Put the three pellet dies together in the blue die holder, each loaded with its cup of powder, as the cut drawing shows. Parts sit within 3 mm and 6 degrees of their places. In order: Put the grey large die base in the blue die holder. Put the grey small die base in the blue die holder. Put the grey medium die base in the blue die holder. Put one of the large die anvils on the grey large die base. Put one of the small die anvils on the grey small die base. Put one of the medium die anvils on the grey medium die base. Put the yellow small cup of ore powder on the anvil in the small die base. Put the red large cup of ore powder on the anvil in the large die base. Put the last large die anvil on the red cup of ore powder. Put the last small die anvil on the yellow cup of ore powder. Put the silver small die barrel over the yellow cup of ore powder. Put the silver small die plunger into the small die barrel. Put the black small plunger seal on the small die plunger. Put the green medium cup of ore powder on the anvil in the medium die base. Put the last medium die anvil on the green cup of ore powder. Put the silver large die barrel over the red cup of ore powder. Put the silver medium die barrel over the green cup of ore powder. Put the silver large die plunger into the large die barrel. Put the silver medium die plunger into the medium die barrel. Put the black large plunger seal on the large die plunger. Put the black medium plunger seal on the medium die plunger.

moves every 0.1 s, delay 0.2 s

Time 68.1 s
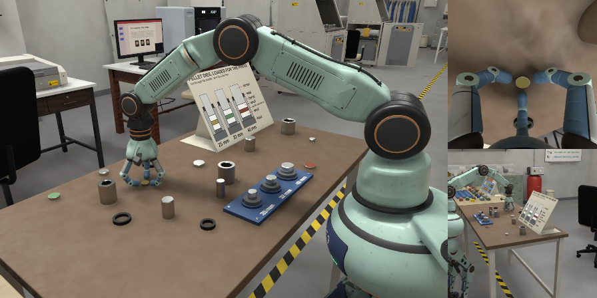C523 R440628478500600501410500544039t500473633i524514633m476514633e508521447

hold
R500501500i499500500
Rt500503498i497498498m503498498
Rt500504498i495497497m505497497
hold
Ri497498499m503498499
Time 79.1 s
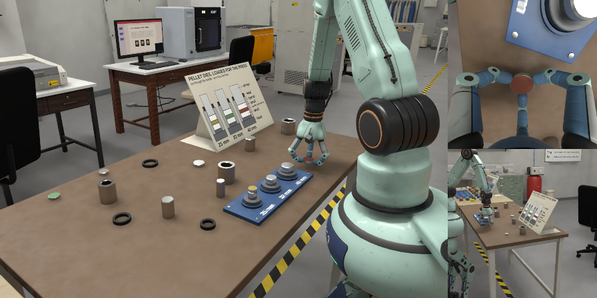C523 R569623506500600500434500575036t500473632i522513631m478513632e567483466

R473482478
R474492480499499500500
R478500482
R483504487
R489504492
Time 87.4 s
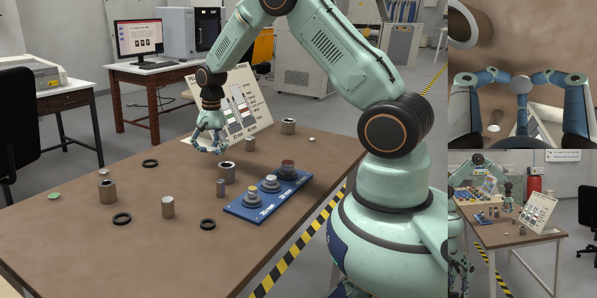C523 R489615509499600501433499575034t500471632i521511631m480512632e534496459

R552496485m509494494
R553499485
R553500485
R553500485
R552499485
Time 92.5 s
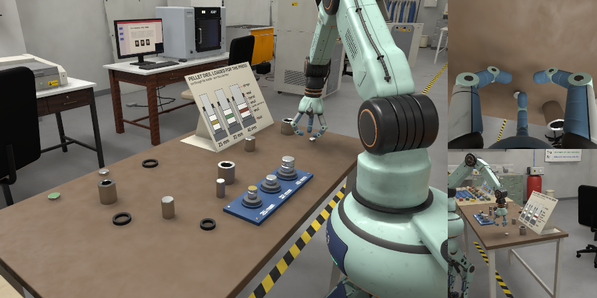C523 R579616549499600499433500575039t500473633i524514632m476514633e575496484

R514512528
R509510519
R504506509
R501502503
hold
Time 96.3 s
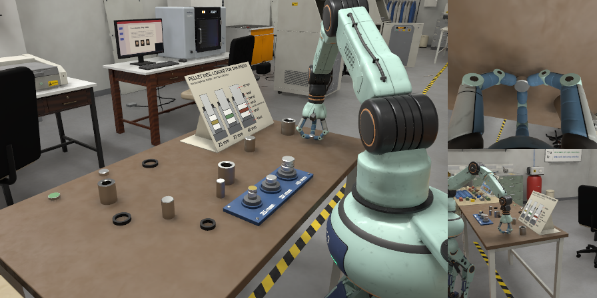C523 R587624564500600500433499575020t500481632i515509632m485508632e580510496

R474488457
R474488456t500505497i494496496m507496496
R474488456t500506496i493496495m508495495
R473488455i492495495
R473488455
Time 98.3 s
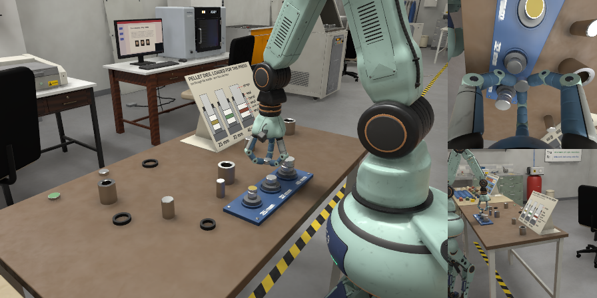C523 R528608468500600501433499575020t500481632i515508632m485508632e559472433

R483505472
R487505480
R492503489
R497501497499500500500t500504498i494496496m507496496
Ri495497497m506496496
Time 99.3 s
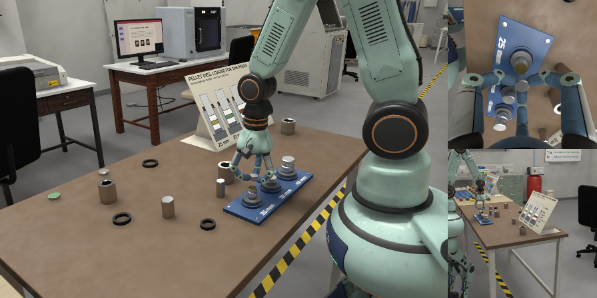C523 R519611451500600500434500575020t500481632i515509632m485508633e555473428

R499507495
R499506498
R500504500
R500502500
R500501500
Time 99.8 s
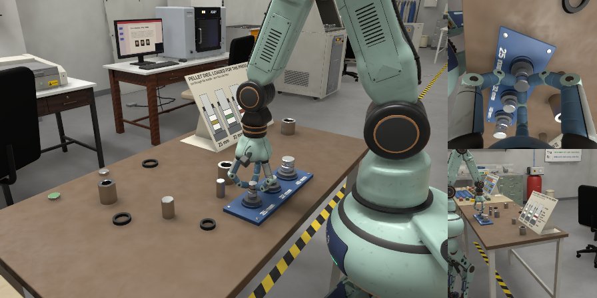C523 R518614447500600500433500575020t500481632i515509632m485508633e552474428

R500501500
Rt500503499i496497498m505497497
Rt500501499i499499499m502499499
Rt500499500i501501500m499501500
Rt500497500i502502500m497502500
Rt500495500i504503500m495502500
Rt500494500i506503500m493504500
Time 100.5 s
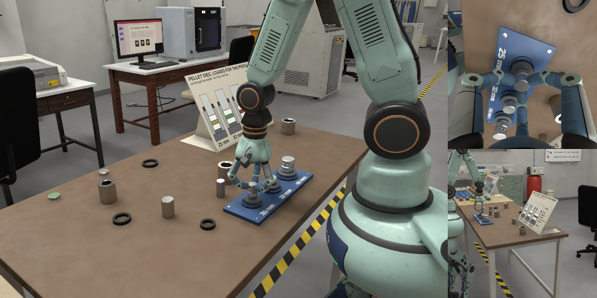C523 R518615447500600500433500575021t500480632i516509632m485508633e551474428

Rt500497500i504502500m495503500
Rm498502500
hold
hold
R500492500
R500484500
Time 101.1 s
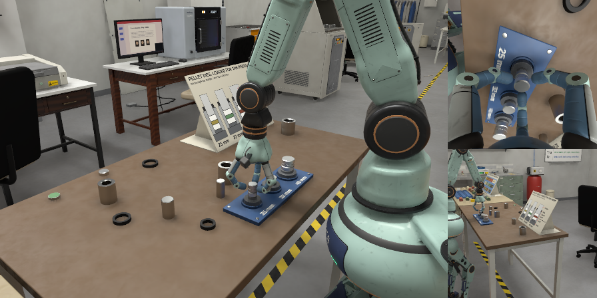C523 R518615447500600500433500575035t500474632i522512632m478512633e551475428

R500488500
R500496500
hold
hold
Rt500500501i501501501
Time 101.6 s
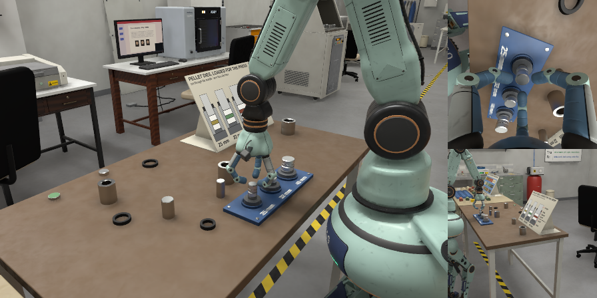C523 R518611447500600500433500575035t500474632i522512632m478513633e555473426

Rt500494506i506504506m494504506
Rt500478514i521512515m479512514
Rt500458515i533519515m467519515
Rt500458508i538522508m462522508
Rt500466500
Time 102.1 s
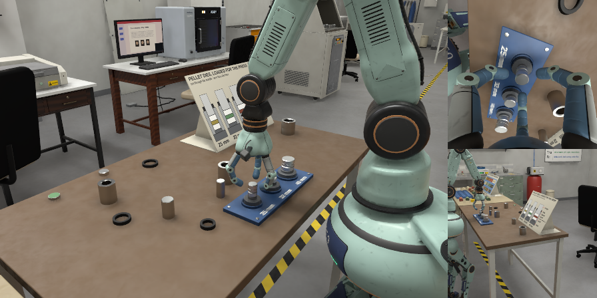C523 R518611447500600500433500575051t500466640i529517640m471517640e555473426

Rt500483497i517510497m483510497
hold
hold
hold
hold
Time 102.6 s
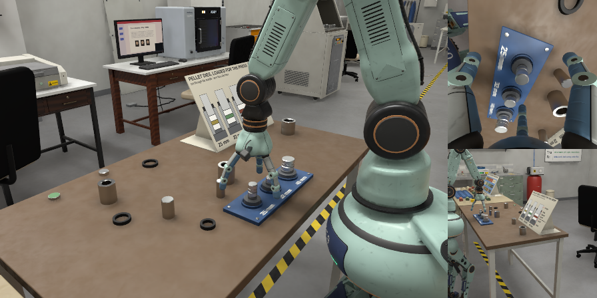C523 R518611447500600500433500575142t500419647i570540647m430540647e555473426

R495494500
R490487501t500506500i494497500m506497500
R482483502t500513500i489494500m511494500
R473483503499500501500t500512500i490494500m510494500
R462490504t500509500i490494500m510494500
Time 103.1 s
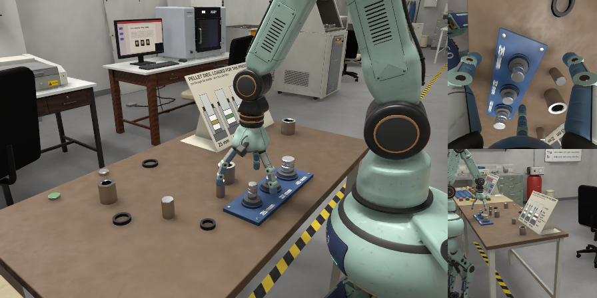C523 R515607448500600500433500575139t500422647i567539647m433539647e557472426

R453497504499500501500t500506500i490494500m510494500
R449500504498500502500t500505500i490494500m510494500
R450500505t500505500i490494500m510494500
R451499505499500502500t500507500i490494500m510494500
R450499504499500502500t500508500i490494500m510494500
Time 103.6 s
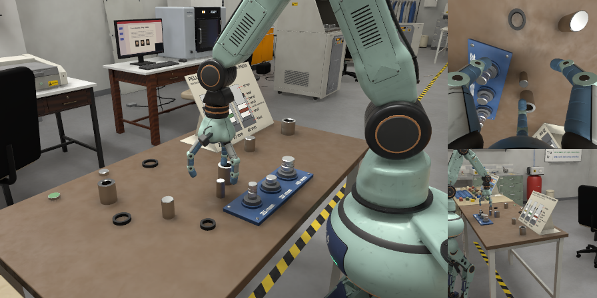C523 R491603450498600498434500575104t500436647i551529647m449529647e548476428

R449500505499500502500t500509500i490494500m510494500
R449500505499500503500t500509500i491495500m509495500
R450500505498500503500t500509500i496498500m504498500
R451501505t500509500i497498500m503498500
R450503505499500502500t500501500i497499500m502499500
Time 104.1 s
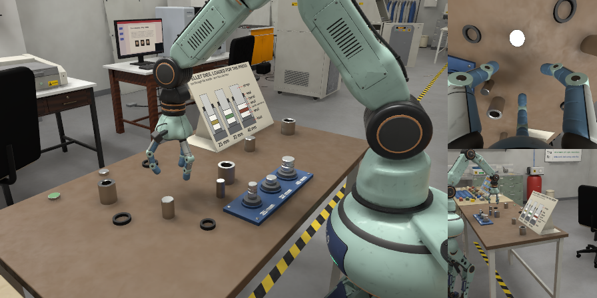C523 R463602452496600496434500575074t500449647i536521647m464521647e532486432

R450504504499500503500t500503499i492495498m508495498
R450505504t500505500i499500500m501500500
R452505505499500502500t500505500
R455506504499500502500t500505500m497502501
R461506504499500502500
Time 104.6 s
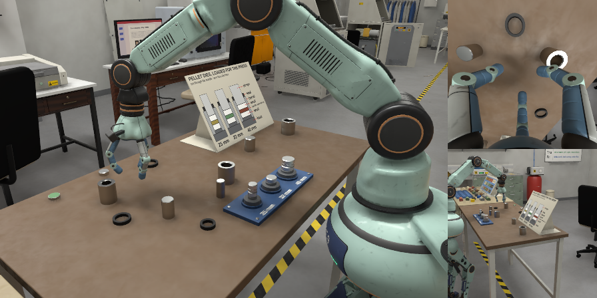C523 R436604455494600494434500575062t500457647i532518646m468519646e516502435

R470506503499500502500i501500500
R478506502
R489504501
hold
R500500500500500501500
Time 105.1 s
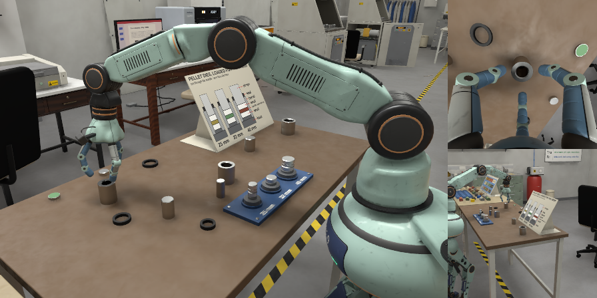C523 R419607457492599492434501575063t500461646i534520647m466520647e505521438

hold
R500502500
R500510499
R500519498500500501500
R500519499
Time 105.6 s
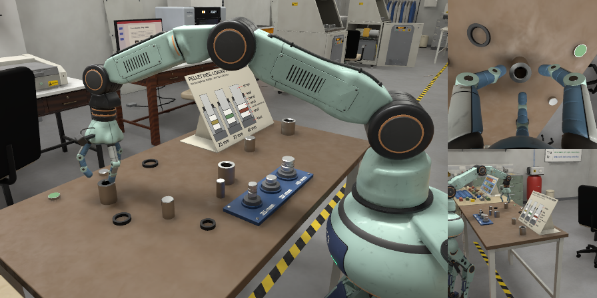C523 R419608457491599492434500575063t500461646i534520647m466520647e504522438

R500514500
R500508500
R500505500
hold
R500501500
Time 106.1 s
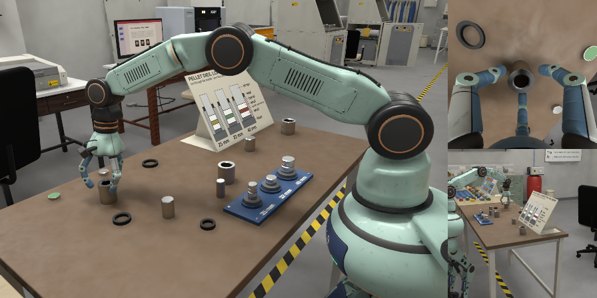C523 R419616456490599492434500575063t500461646i534520647m466520647e503525438

Rt500505500i496498500m504497500
hold
Rt500502500i496498499m504497499
Rt500508498i488493497m512493497
Rt500503499i496498499m504498499
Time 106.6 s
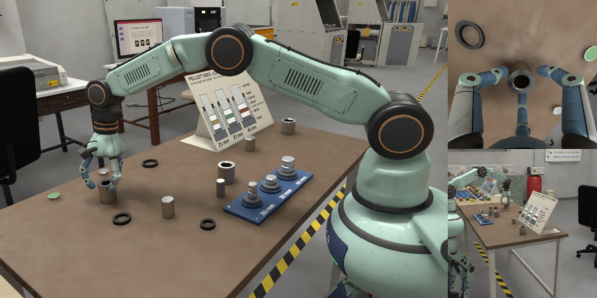C523 R419616456490599492434499575055t500465646i531518647m469518647e503525439

Rt500511497i488493496m512493496
Rt500518494i480489491m520489491
R500500500t500523491i474485486m526485486
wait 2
R500494500
R502488500
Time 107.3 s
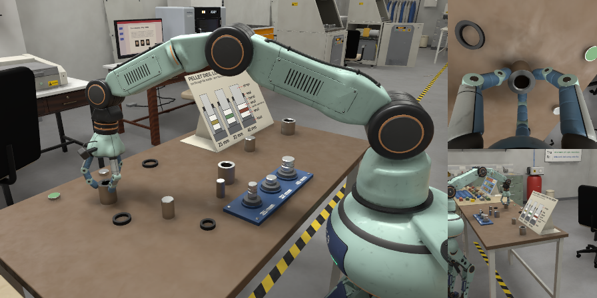C523 R419616456490599492434500575039t500470645i523514645m477513645e503525438

R510482500i476485486
R520479500
R533475499
R544474499
R549474499
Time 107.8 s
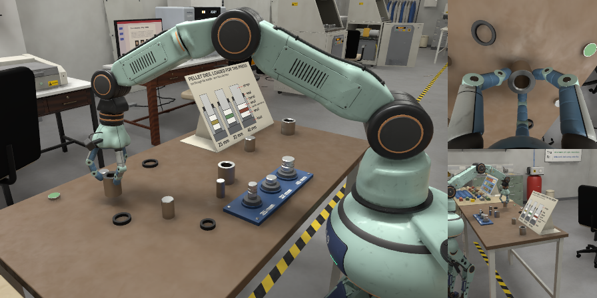C523 R425609456490599492434499575039t500470645i523514645m477513645e507517438

R551476500
R552482499
R554489499
R555492499
R554493499i477484487
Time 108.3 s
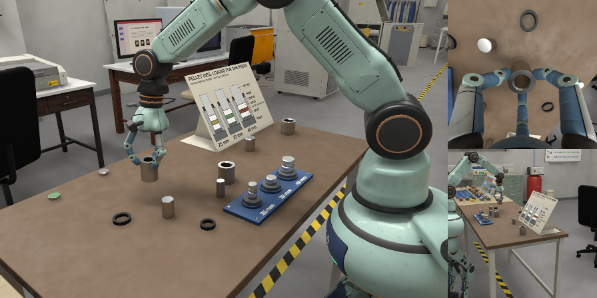C523 R452598455489599492434499575039t500470645i523514645m477513645e526492435

R555493499
R555493499
R555492499
R554493499
R555494499
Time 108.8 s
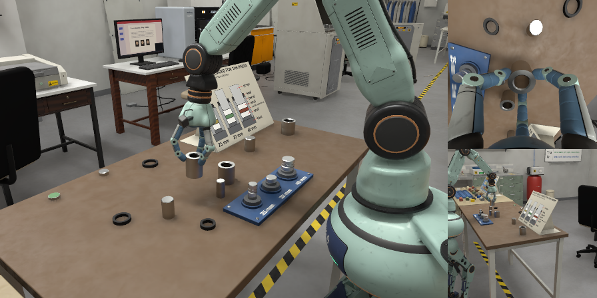C523 R482595454489599492434499575039t500470645i523514645m478513645e546477431

R554495500
R549496500
R543498499
R533500499
R524501500
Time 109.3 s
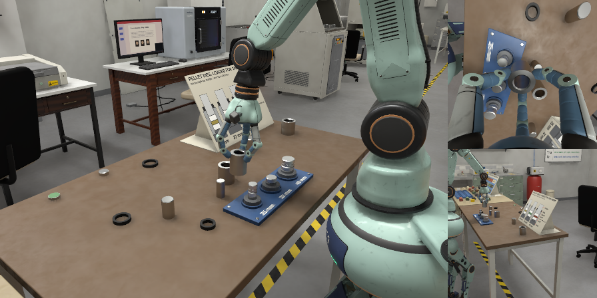C523 R509593454489599492434499575039t500470645i523514645m478513645e565469424

R513501500
hold
hold
hold
R497501491500500498500
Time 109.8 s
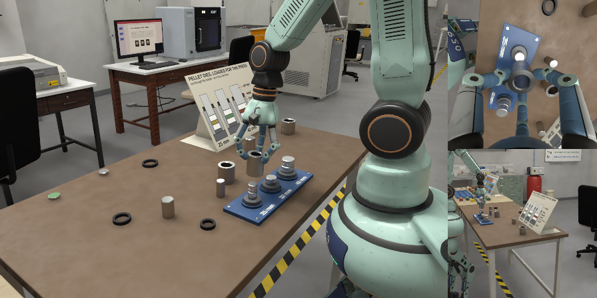C523 R520594453490599492433499575039t500470645i523514645m478513645e571468421

R494504482500500497500
R495506485
R498506493499500499500
R500506498
R500507500
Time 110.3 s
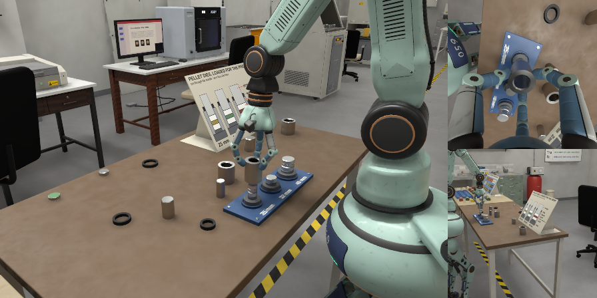C523 R518596448493599492433501575039t500470645i523514645m478513645e569468421

R500509500
R500512500t500522490i477483486m523486487
R501513500
R501513500
R500512500
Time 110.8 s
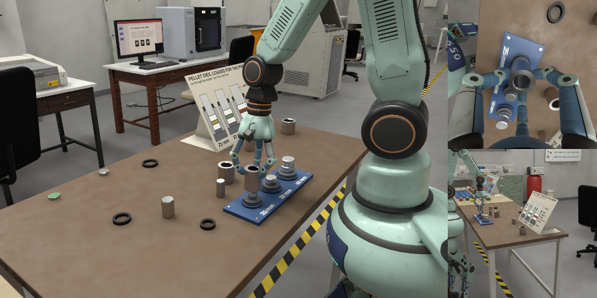C523 R518603448494599491433502575039t500470645i523514645m478513645e564470424

R500512500
R500508500
R500506500t500517493i482487491m518489491
Rt500506498i493495498m506496498
Rt500499500i501501500m499501500
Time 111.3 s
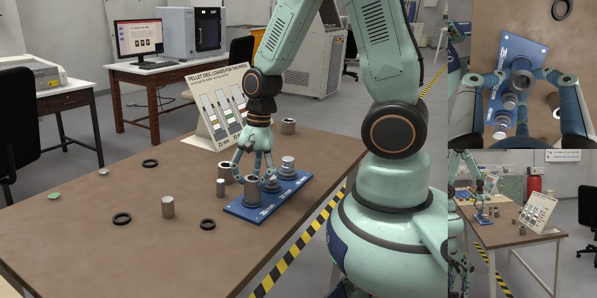C523 R518609448493599491433502575039t500470645i524513645m478513645e558472428

Rt500497500i502502500m497502500
Rt500496500i504503500m496503500
Rt500494501i506504501m492505501
Rt500496500i506503501
Rt500498500i504502501m495503501
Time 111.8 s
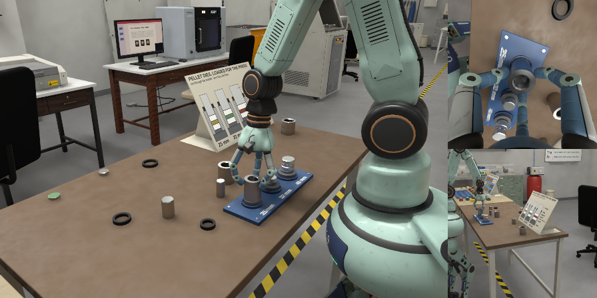C523 R518610448493599491433502575046t500466646i526515645m475514645e557472428

Rt500500501
Rt500500501m499501501
Rm499500501
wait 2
R500493500
R500485500
R499477500
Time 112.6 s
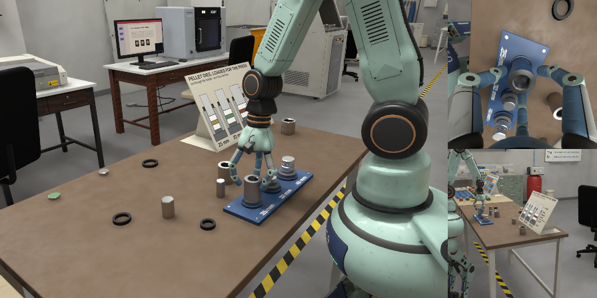C523 R518610448493599491433502575058t500463647i532518646m468519647e557472428

R495473502501500500500t500505500i496498501m505498500
R483479510502500499500
R470490518504500497500t500505500i496498500m505497500
R464501522504500496500m502499500
R465509521504500497500t500506499i492496498m507496498
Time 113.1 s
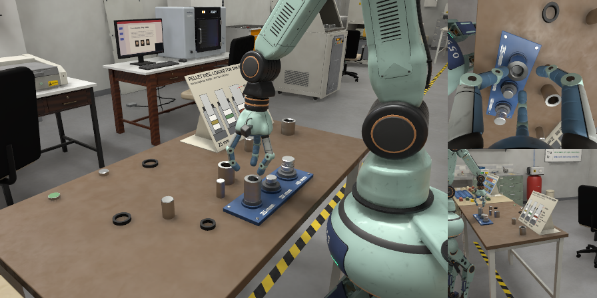C523 R515598450494600493434501575052t500466647i530517647m471517647e564469424

R473518516503500498500t500503500i497498500m502499500
R482525510503500499500t500506498i494496498m507496498
R489524507t500499501i501500501m499500501
R492517505501499500500t500499501
R496509503t500498501
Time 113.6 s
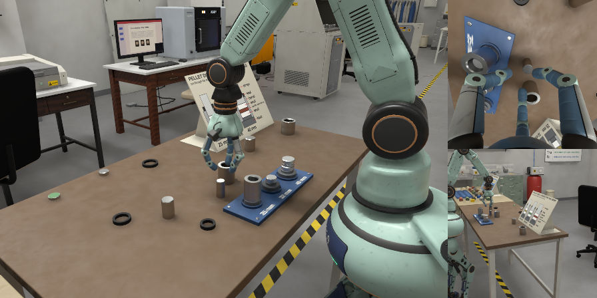C523 R499605459500600499434500575039t500472646i524514646m476514646e548476431

hold
hold
hold
R500508500501501500500
R500515500
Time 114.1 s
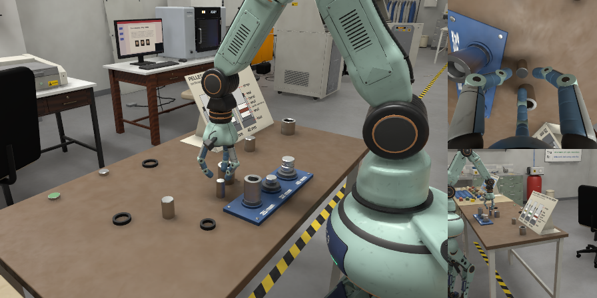C523 R497610461500600500433500574041t500471647i525514647m475514647e543479434

R499516500
R500513499
R500508500
R500504500
R500502500
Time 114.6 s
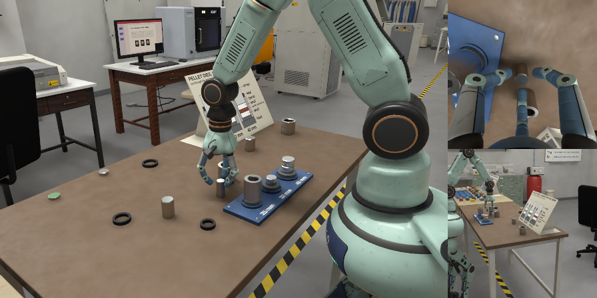C523 R497616461500600501434499575041t500471647i525514647m475514647e539482435

hold
hold
Rt500505500i496498500m504498500
Rt500506498i493496497m507496497
Rt500504500i497498500m503498500
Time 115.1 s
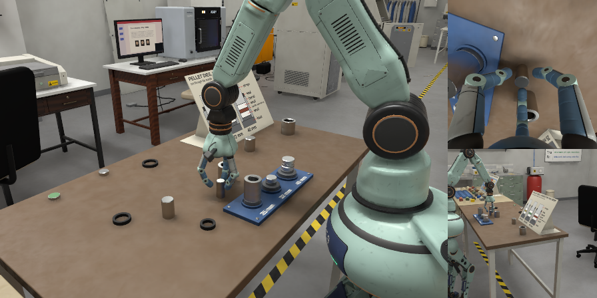C523 R497617461500600501434499575041t500471647i525514647m475514647e538483436

Rt500506498i493496497m507496497
Rt500503501i498499501m502499501
Rt500503501i496498501m507496501
Rt500503501i499499502m501500502
Rt500505500i497498501m503498501
